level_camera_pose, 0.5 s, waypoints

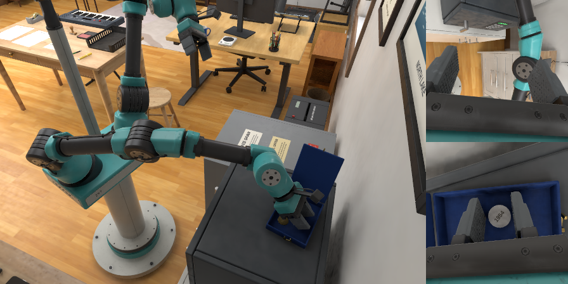R 267 727 452, 59 73 -34, -49 0 -87, 37. L -47 433 905, 31 64 -71, -48 -54 -69, 94. Camera 754, 0 68 73, 100 0 0
R567682363559573466451500413037 L488608476531564429452446431094

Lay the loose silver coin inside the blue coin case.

R566678363559573466451500413039
